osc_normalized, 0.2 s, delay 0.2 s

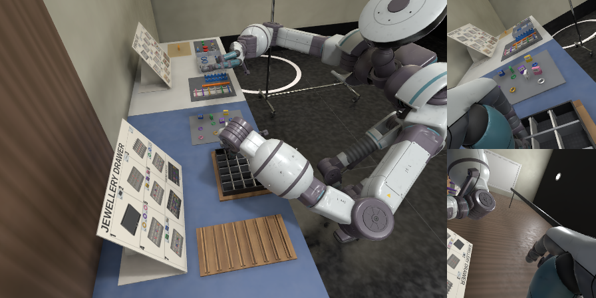R 778 -145 329, 97 21 -9, -14 88 45, 85, tips 21 -14 152, 21 129 153, 9 55 93. L 765 3 30, -2 -9 -100, -10 99 -8, 0, tips 22 -49 152, 25 -67 155, 9 -56 78. Base. Camera 966 719 742, -17 -71 -68, -96 28 -5

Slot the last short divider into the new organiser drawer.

[0.108, -0.067, -0.107, 0.228, 0.309, -0.175, -0.44, 0.000, 0.000, 0.000, 0.000, 0.000, 0.000, 0.000, 0.000, 0.000, 0.000, 0.000, 0.000, 0.000, 0.000, 0.000, 1.00, 0.000, 0.000, 0.000, 0.000, 0.000, 0.000, 0.000, 0.000, 0.000, 0.000, 0.000, 0.000]
